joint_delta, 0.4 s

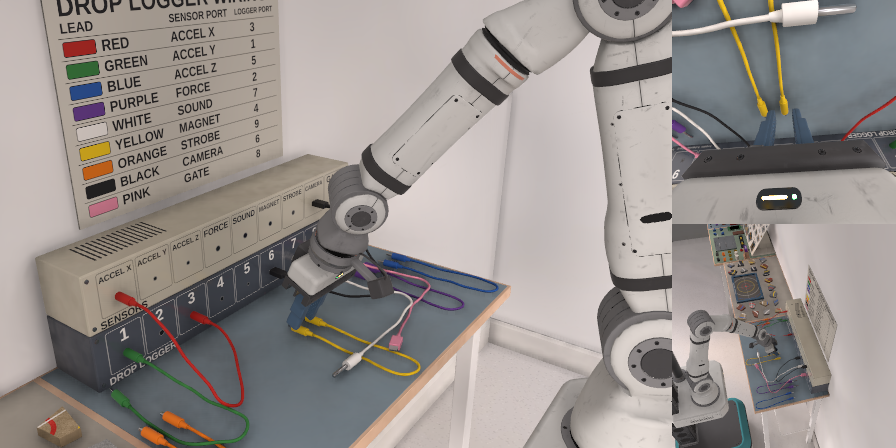R joints -19 8 131 -28 19 45, 500 119 853, 43 -1 -90, 2 100 0, 23. Torso joints 350. Camera -14 752 1340, 54 -75 -39, -81 -58 0

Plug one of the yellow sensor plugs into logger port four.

R499523510449472554500
